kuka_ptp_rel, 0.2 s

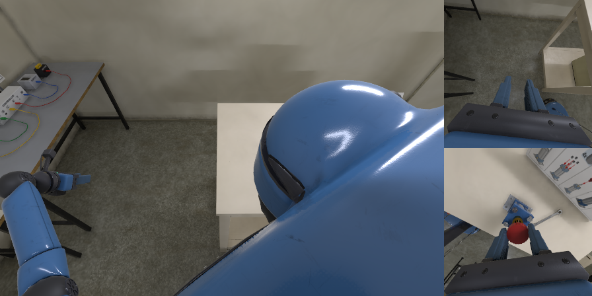R joints 95 44 64 0 -108 90, 34 -800 224, 0 0 -100, -8 -100 0, 42. L joints -10 40 60 26 -77 132, 723 13 207, 31 -48 -82, -84 -54 0, 30. Torso joints 843. Base. Head -48 52. Camera 81 -50 877, 41 -46 -79, -74 -67 0

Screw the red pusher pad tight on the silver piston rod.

R: PTP_REL {A1 0.55, A2 0.75, A3 -1.97, A4 0.38, A5 1.25, A6 15.74}
R: GRIP(32.6)
L: PTP_REL {A1 0.42, A2 -0.13, A3 -0.01, A4 0.38, A5 -0.01, A6 -0.41}
SET_base({forward 0.1, left 0.4, turn_left 0.07})
